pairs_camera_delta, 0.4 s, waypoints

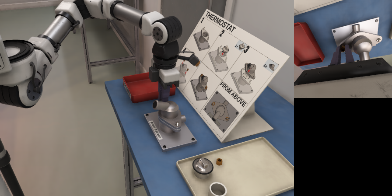R 52 2 826, 0 82 58, 33 55 -77, 14. Camera 568, 0 -81 -58

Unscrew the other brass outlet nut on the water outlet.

position x=+0 y=+0 z=+0 rotation rx=+0.2 ry=-42.8 rz=-30.8 grip=-5
